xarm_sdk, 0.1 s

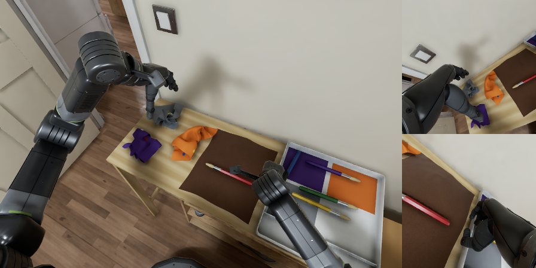R 540 -138 890, 0 0 -100, 100 0 0, 14, tips 18 26 107, 17 67 107, 7 43 74, -10 40 66, -21 39 60. L 498 190 1184, 0 0 -100, -100 0 0, 96, tips 15 12 123, 21 -106 124, 4 -106 125, -13 -107 122, -28 -104 102. Base. Camera 182 -123 1613, 50 31 -81, 47 -88 -5
right.set_servo_cartesian([540.4, -137.9, 890.0, -179.9, 0.0, 90.0])
right.set_gripper_position(125)
right.move_thumb(17.6, 26.1, 106.6)
right.move_index(17.3, 67.0, 107.3)
right.move_middle(6.6, 43.3, 73.7)
right.move_ring(-10.0, 40.3, 66.1)
right.move_little(-21.1, 39.0, 59.7)
left.set_servo_cartesian([498.3, 190.2, 1184.0, 179.8, 0.0, -90.0])
left.set_gripper_position(850)
left.move_thumb(15.0, 12.0, 123.1)
left.move_index(21.1, -105.7, 124.2)
left.move_middle(4.0, -106.2, 125.3)
left.move_ring(-12.6, -106.9, 121.5)
left.move_little(-28.2, -104.4, 102.2)
base.move(0.0, 0.0, 0.0)

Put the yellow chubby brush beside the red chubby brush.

right.set_servo_cartesian([544.1, -178.4, 892.4, -180.1, 0.0, 89.9])
right.set_gripper_position(129)
right.move_thumb(17.4, 25.6, 107.1)
right.move_index(17.2, 67.0, 107.2)
right.move_middle(6.6, 43.8, 73.3)
right.move_ring(-10.1, 40.1, 65.5)
right.move_little(-20.8, 39.0, 59.7)
left.set_servo_cartesian([498.4, 190.2, 1184.2, 179.8, 0.1, -90.0])
base.move(0.0, 0.1, 0.0)
